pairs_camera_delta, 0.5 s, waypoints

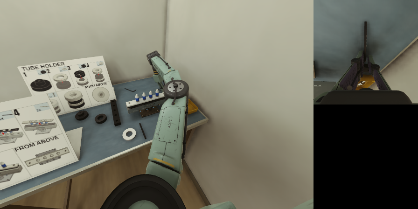R 65 -106 791, 35 75 57, 64 -63 44, 10. Base. Head -16 43. Camera 493, 0 -73 -68

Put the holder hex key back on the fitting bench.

position x=+0 y=+0 z=+0 rotation rx=+0.0 ry=+0.0 rz=+0.0 grip=+16 | base forward=+0 left=+0 turn_left=+0.0
